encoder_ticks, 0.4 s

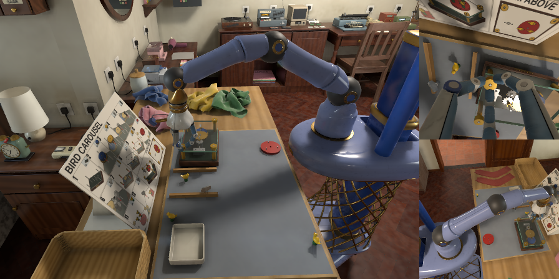R joints -3 53 18 56 -15 73 127, 655 116 98, 0 0 -100, -33 -95 0, 17, tips 0 -16 146, 18 6 146, -13 9 145. Torso joints 515. Base. Camera 556 849 648, 0 -81 -58, -100 2 -3
2019,2650,2254,2686,1878,2878,3496,17,0,-16,146,18,6,146,-13,9,145,515,0,0,2048

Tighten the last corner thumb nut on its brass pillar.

2008,2647,2225,2686,1903,2875,3617,2,1,2,136,-11,-2,129,3,-8,133,515,0,0,2048
